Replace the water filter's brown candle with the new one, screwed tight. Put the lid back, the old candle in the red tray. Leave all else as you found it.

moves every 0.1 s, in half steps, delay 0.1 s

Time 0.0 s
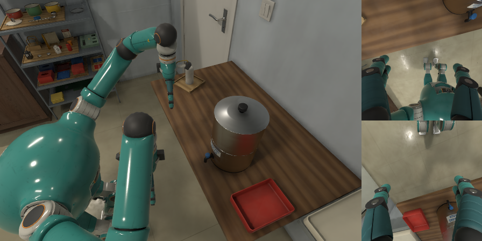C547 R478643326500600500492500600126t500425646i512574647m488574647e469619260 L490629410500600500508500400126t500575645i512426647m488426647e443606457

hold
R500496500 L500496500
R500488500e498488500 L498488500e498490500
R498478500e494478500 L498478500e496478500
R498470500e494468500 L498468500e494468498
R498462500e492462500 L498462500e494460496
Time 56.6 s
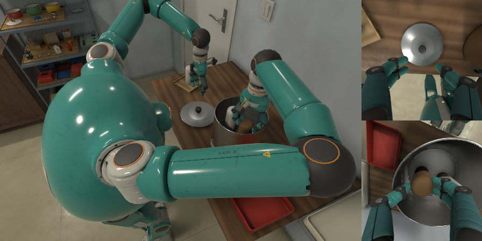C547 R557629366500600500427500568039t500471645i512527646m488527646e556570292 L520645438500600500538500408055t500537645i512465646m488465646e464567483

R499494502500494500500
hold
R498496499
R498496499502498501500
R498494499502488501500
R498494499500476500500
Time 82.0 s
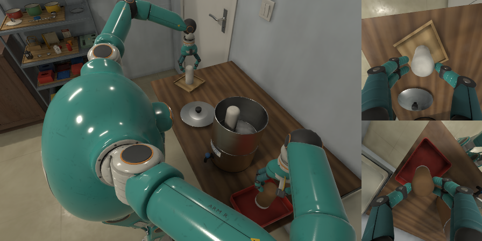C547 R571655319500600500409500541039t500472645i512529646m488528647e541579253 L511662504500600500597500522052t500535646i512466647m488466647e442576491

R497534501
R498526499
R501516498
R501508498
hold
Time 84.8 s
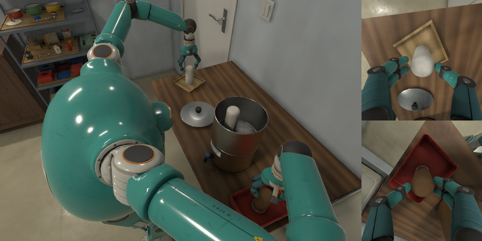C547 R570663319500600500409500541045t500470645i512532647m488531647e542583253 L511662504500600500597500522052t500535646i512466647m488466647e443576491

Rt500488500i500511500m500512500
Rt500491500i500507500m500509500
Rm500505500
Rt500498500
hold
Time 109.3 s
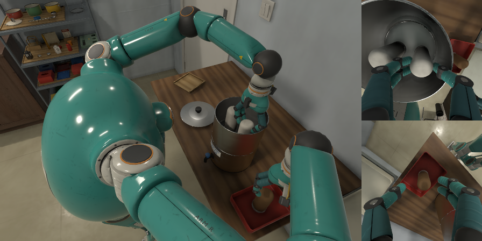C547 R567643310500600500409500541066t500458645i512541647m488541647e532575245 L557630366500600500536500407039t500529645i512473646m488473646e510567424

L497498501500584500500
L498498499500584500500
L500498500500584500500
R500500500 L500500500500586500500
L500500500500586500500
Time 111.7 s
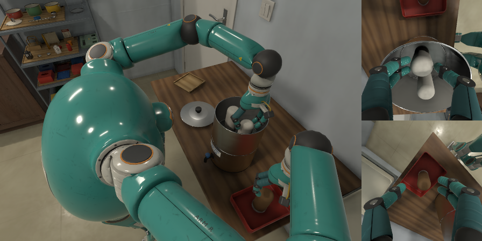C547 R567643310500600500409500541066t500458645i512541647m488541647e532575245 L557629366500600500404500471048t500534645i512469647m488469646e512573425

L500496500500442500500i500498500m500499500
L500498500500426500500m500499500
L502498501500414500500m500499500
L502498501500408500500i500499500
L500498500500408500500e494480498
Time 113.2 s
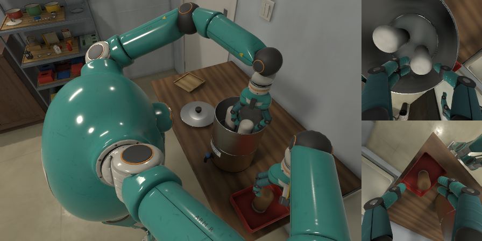C547 R567643310500600500409500541066t500458645i512541647m488541647e532575245 L557628366500600500590500457049t500534645i512467646m488468646e509563423

L499502497500408500500
L501504498500410500500
L502504501500420500500
L502504501500434500500
L500504500500450500500
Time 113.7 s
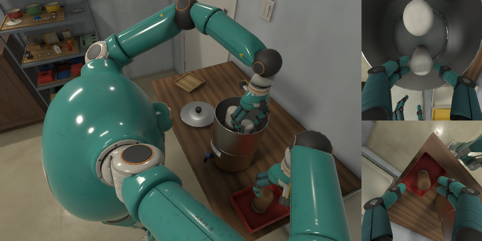C547 R567643310500600500409500541066t500458645i512541647m488541647e532575245 L557629366500600500591500541049t500534645i512467646m488468646e507558420

L500504500500464500500
L500502500500482500500
hold
hold
Lt500496500i500504500m500504500
Lt500495500i500505500m500505500
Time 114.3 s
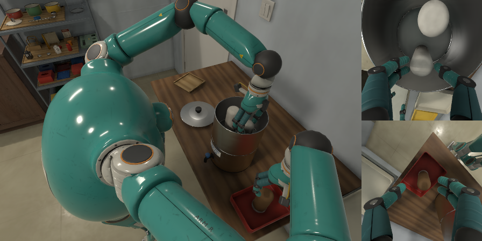C547 R567643310500600500409500541066t500458645i512541647m488541647e532575245 L557630366500600500583500556048t500533645i512468647m488468646e507557420

hold
Lt500501500i500505500m500505500
Lt500495499i500504499
Lt500481495i500514497m500513497
Lt500468488i500522493m500521493
Lt500465485i500526491m500525491
Lt500466485i500527491m500526491
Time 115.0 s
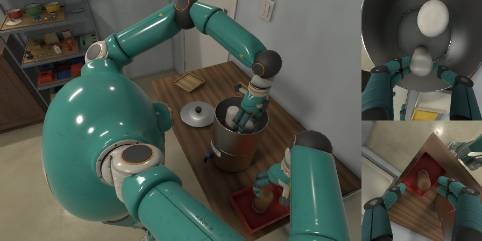C547 R567643310500600500409500541066t500458645i512541647m488541647e532575245 L557630366500600500583500556039t500529645i512472646m488473646e507558420

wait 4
L498498499
hold
hold
L498498499500512500500
L498498499500526500500
L498498499500538500500
L497498501500552500500
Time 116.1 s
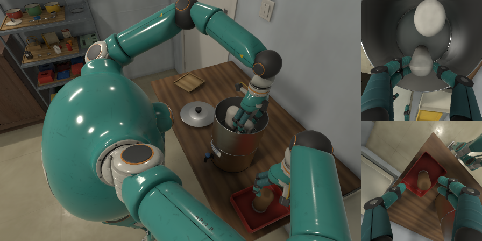C547 R567643310500600500409500541066t500458645i512541647m488541647e532575245 L557630366500600500588500547039t500529645i512472646m488473646e507558420

L497498501500568500500
L499498502501578498500
L500498500501582498500
L501496503500584500500
L501496503500586500500
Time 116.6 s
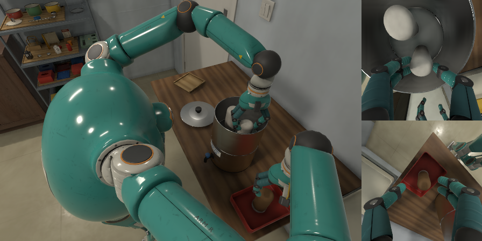C547 R567643310500600500409500541066t500458645i512541647m488541647e532575245 L557630366500600500597500477039t500529645i512472646m488473646e509563423

L501496503500584500500
L499498502500584500500e501506504
L499498502500584500500
L502498501501584498500
L502498501500586500500
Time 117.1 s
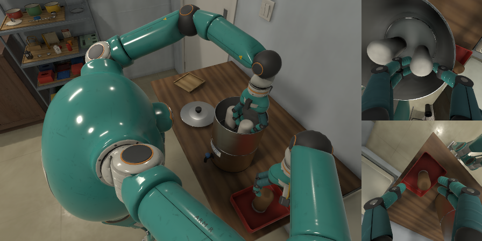C547 R567643310500600500409500541066t500458645i512541647m488541647e532575245 L557630366500600500551500414039t500529645i512472646m488473646e510566424

L502498501500586500500
L503498499502586501500
L503498499503584499500
L500496500500584500500
L500496500500584500500
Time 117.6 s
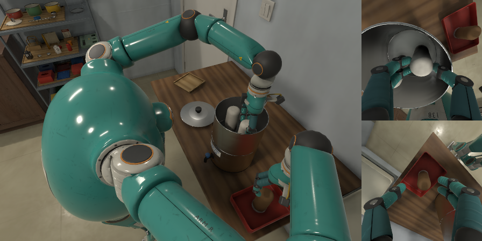C547 R567643310500600500409500541066t500458645i512541647m488541647e532575245 L557630366500600500481500402039t500529645i512472646m488473646e511570425

L500498500500584500500
L498498499500586500500
L499498497500584500500
L499498497499572502500
L499498497499560502500
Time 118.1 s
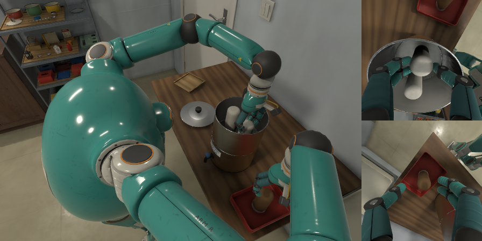C547 R567643310500600500409500541066t500458645i512541647m488541647e532575245 L557630366500600500413500451039t500529645i512472647m488473646e512573426

L499498497500546500500
L501498498500532500500
L501498498500516500500
hold
hold
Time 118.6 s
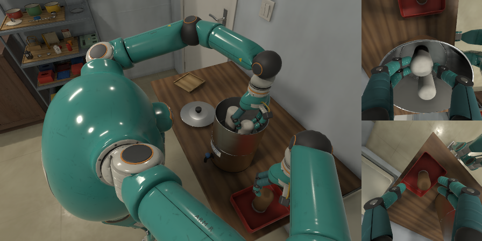C547 R567643310500600500409500541066t500458645i512541647m488541647e532575245 L557630367500600500402500481039t500529645i512472646m488473646e512574426

Lt500482495i500514496m500514496
Lt500499500i500501500m500501500
Lt500501500i500499500m500499500
L499498497t500502500i500497500m500497500
Li500498500m500498500
hold
L500498500500494500500t500502500i500498500m500499500
L499496502500482500500t500501500m500499500e497490501
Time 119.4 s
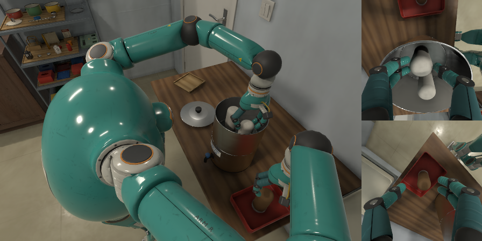C547 R567643310500600500409500541066t500458645i512541647m488541647e532575245 L557630366500600500402500480046t500532645i512469647m488469647e512574425

L499496502500464500500i500499500
L499496502500450500500i500499500m500498500
L502498501500434500500t500501500
L502498501500418500500
L500496500500410500500
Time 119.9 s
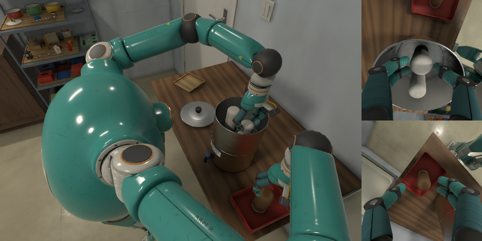C547 R567643310500600500409500541066t500458645i512541647m488541647e532575245 L557629366500600500421500438048t500533645i512467647m488467647e511571425

L500496500500408500500t500501500
L499498502500408500500
L499498502500408500500e491480501
L500496500500406500500
L499496497500406500500
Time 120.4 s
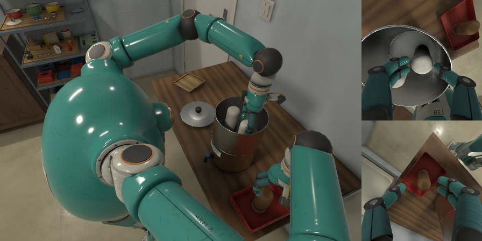C547 R567643310500600500409500541066t500458645i512541647m488541647e532575245 L557628367500600500497500400050t500534645i512467647m488467647e510567424

L498500499500408500500
L500498500500408500500
L502500501500408500500
L501500498500408500500
L500500500500406500500
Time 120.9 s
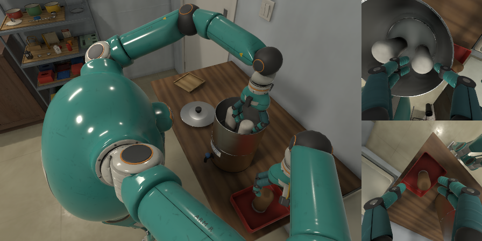C547 R567643310500600500409500541066t500458645i512541647m488541647e532575245 L557628366500600500570500428050t500534645i512467647m488467647e509564424

L500500500500406500500
L500500500500408500500e491476490
L498502499500408500500
L498502499500414500500
L500504500500426500500
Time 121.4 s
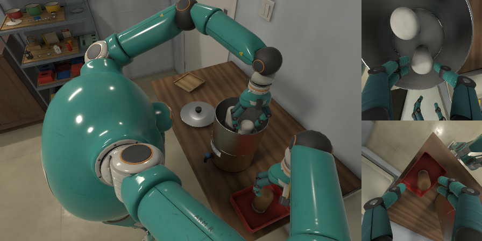C547 R567643310500600500409500541066t500458645i512541647m488541647e532575245 L557628366500600500599500517050t500534645i512467647m488467647e507558421

L500502500500442500500
L500504500500458500500
L500504500500474500500
hold
hold
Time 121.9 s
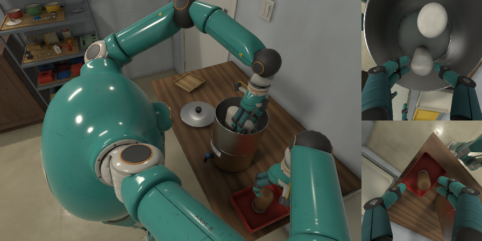C547 R567643310500600500409500541066t500458645i512541647m488541647e532575245 L557629366500600500583500556050t500534645i512467647m488467647e506557420

Lt500496500i500504500m500504500
Li500505500m500505500
Lt500495500i500505500m500505500
Lt500501500i500505500m500505500
Li500505500m500505500
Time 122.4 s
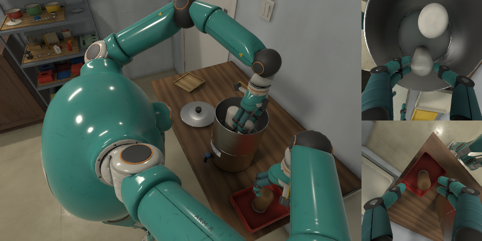C547 R567643310500600500409500541066t500458645i512541647m488541647e532575245 L557629366500600500583500556043t500532645i512472647m488472647e506557420

Li500505500m500501500
Li500501500m500501500
Lt500486497i500509497m500509497
Lt500473492i500518494m500520494
Lt500465486i500526490m500527490
hold
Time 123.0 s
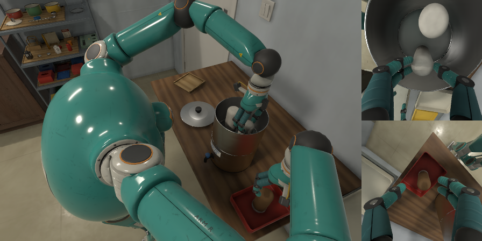C547 R567643310500600500409500541066t500458645i512541647m488541647e532575245 L557629366500600500583500556036t500529645i512476646m488475646e506557420

Lt500467486i500526490m500527490
Li500526490
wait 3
L500502500
hold
hold
L500502500500512500500
L500502500500526500500
L500502500500540500500
L502502501500552500500
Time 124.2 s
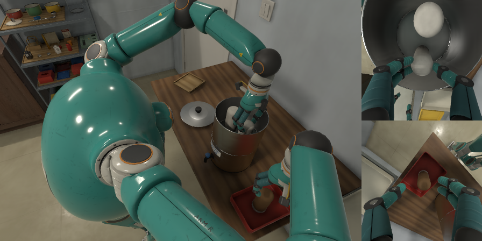C547 R567643310500600500409500541066t500458645i512541647m488541647e532575245 L557629366500600500592500540036t500529645i512476646m488475646e507558421

L500502500500568500500
L500502500500580500500
L500502500500584500500
L500502500501584498500
L501504498501586498500
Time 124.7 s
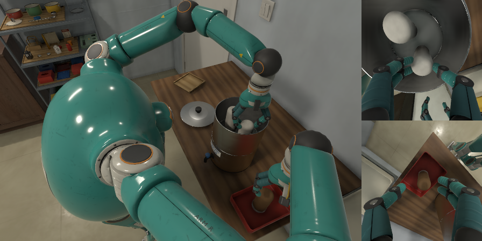C547 R567643310500600500409500541066t500458645i512541647m488541647e532575245 L557629367500600500595500470036t500529645i512476646m488475646e508562423

L501504498500586500500
L501502498500586500500
L499502497500586500500
L499502497500586500500
L499502497500584500500
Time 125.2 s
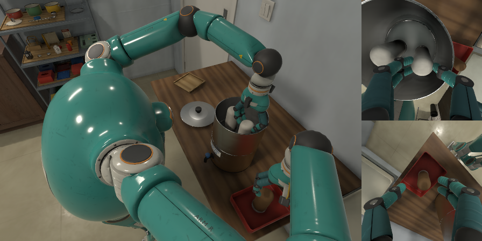C547 R567643310500600500409500541066t500458645i512541647m488541647e532575245 L557629367500600500544500410036t500529645i512476646m488475646e510567424

L497502497500584500500e504508501
L496502499500586500500
L496502499500586500500
L496502499499586502500
L498502499499586502500
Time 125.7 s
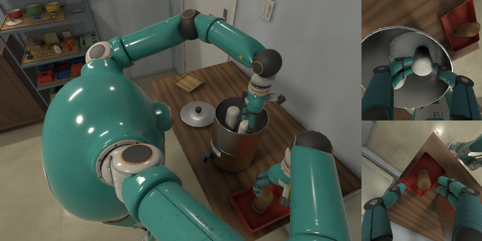C547 R567643310500600500409500541066t500458645i512541647m488541647e532575245 L557629366500600500473500404036t500529645i512476646m488475646e510569425

L498502499500586500500
L497502501500586500500
L497502501500582500500
L497504501500572500500
L497504503500562500500
